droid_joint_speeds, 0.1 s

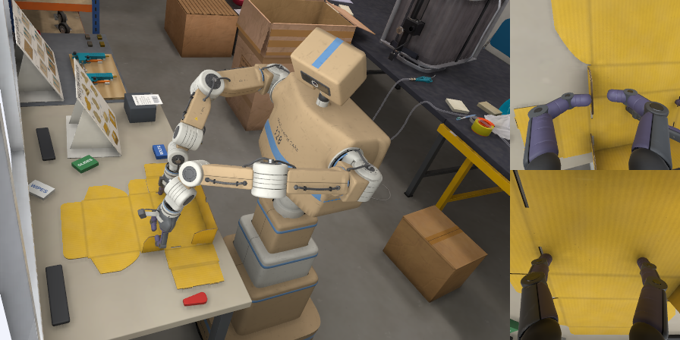R joints 97 -6 -122 63 -61 14 77, 465 -79 814, 9 0 -100, 8 100 1, 126, tips 0 -75 145, 0 75 146. L joints 100 -2 -124 51 -51 24 -120, 549 86 865, 19 -19 -96, -7 -98 18, 21, tips 0 25 130, 0 -12 121. Torso joints 468. Base. Camera 862 961 1942, -44 -64 -62, -89 41 21

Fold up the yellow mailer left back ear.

[0.00, 0.00, 0.00, 0.01, 0.00, -0.01, 0.01, 0.06, 0.000, 0.000, 0.000, 0.000, 0.000, 0.000, -0.10, -0.24, 0.03, -0.24, 0.05, 0.09, 0.09, 0.83, 0.000, 0.000, 0.000, 0.000, 0.000, 0.014, 0.001, 0.000, 0.000, 0.00]
